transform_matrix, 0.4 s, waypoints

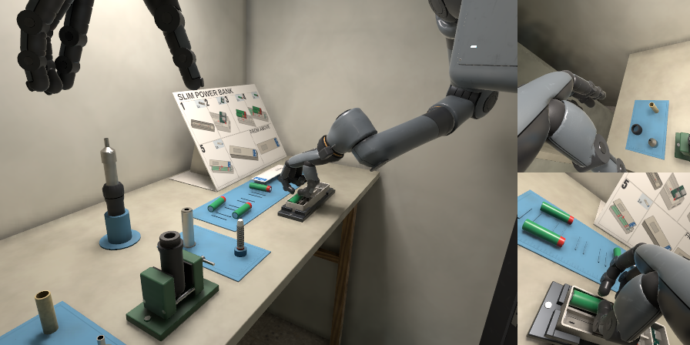R 319 -342 837, 8 -6 -99, 62 -78 10, 0, tips 17 35 108, 25 56 109, 6 44 75, -13 41 66. L 602 72 1142, 0 0 -100, -100 0 0, 96, tips 17 13 122, 29 -106 123, 6 -107 125, -18 -107 121. Base. Camera 529 403 1159, -14 -93 -33, -99 15 1
right matrix: 0.783 0.616 0.084 0.319 0.621 -0.781 -0.063 -0.342 0.027 0.101 -0.994 0.837; gripper: 0.000; thumb: 0.017 0.035 0.108; index: 0.025 0.056 0.109; middle: 0.006 0.044 0.075; ring: -0.013 0.041 0.066
left matrix: 0.000 -1.000 0.000 0.602 -1.000 0.000 0.000 0.072 0.000 0.000 -1.000 1.142; gripper: 0.096; thumb: 0.017 0.013 0.122; index: 0.029 -0.106 0.123; middle: 0.006 -0.107 0.125; ring: -0.018 -0.107 0.121
base: 0.000 0.000 0.000

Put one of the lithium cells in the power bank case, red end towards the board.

right matrix: 0.783 0.616 0.084 0.319 0.621 -0.781 -0.063 -0.340 0.027 0.102 -0.994 0.826; thumb: 0.017 0.041 0.108; index: 0.024 0.051 0.109; ring: -0.013 0.041 0.067
